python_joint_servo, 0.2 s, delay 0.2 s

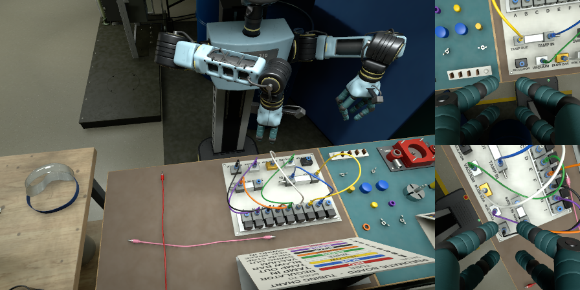R joints 131 19 -108 80 129 -88 80, 477 -36 1160, 5 9 -99, 91 -41 1, 18, tips 19 -17 131, 19 17 131, -19 17 131, -19 -17 131. L joints 120 55 -86 101 -71 109 -49, 441 248 1177, 13 -2 -99, -15 -99 0, 17, tips 18 17 131, 19 -17 131, -19 -17 131, -19 17 131. Torso joints 680. Base. Camera 924 -281 1786, -56 11 -82, 16 99 3
right.servo_j([2.294, 0.329, -1.892, 1.393, 2.256, -1.543, 1.405])
right.gripper.move(0.018)
right.move_thumb(0.019, -0.017, 0.131)
right.move_index(0.019, 0.017, 0.131)
right.move_middle(-0.019, 0.017, 0.131)
right.move_ring(-0.019, -0.017, 0.131)
left.servo_j([2.099, 0.966, -1.493, 1.768, -1.242, 1.907, -0.848])
left.gripper.move(0.017)
left.move_thumb(0.018, 0.017, 0.131)
left.move_index(0.019, -0.017, 0.131)
left.move_middle(-0.019, -0.017, 0.131)
left.move_ring(-0.019, 0.017, 0.131)
torso.move(0.680)
base.move(0.000, 0.000, 0.000)

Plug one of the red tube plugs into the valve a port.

right.servo_j([2.294, 0.328, -1.891, 1.392, 2.256, -1.543, 1.405])
right.move_ring(-0.019, -0.018, 0.131)
left.servo_j([2.099, 0.968, -1.493, 1.768, -1.243, 1.908, -0.848])
left.move_thumb(0.018, 0.016, 0.131)
base.move(0.017, -0.094, 0.000)
